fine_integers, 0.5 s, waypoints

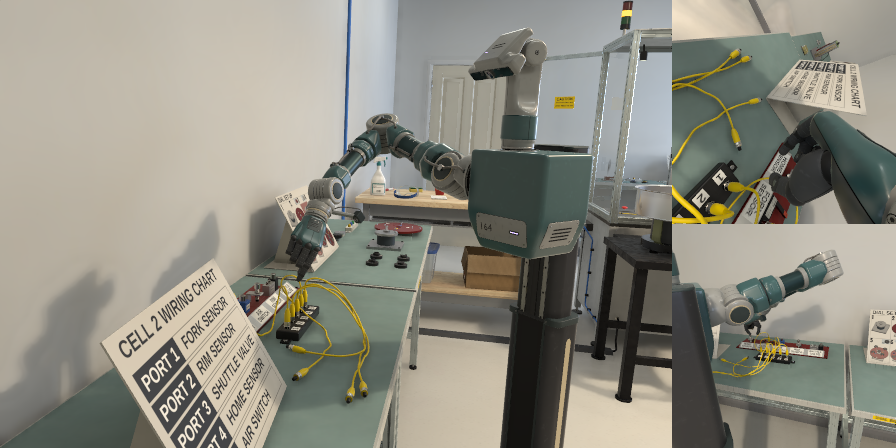R 405 -323 174, 30 -18 -94, 53 85 0, 14, tips 15 27 123, 15 68 126, 6 44 74, -9 40 64, -22 39 58. Base. Camera 1013 789 535, -53 -83 -18, -85 53 3
40499,-32284,17377,7639,26824,-1344,1421,1471,2652,12350,1539,6778,12610,646,4369,7390,-948,3999,6399,-2160,3939,5805,0,0,0

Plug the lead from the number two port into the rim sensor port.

43681,-27348,8342,11967,21711,-4564,1409,1461,2692,12453,1554,6824,12613,642,4375,7411,-948,3999,6599,-2069,3938,5988,4,5,1
